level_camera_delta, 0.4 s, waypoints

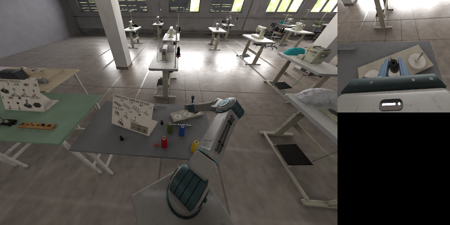R 197 732 832, -1 64 77, 100 0 1, 25. Base. Head -27 44. Camera 867, 0 70 72, 100 0 0

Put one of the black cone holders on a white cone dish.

R500511516500500500476 B500500500 E500500
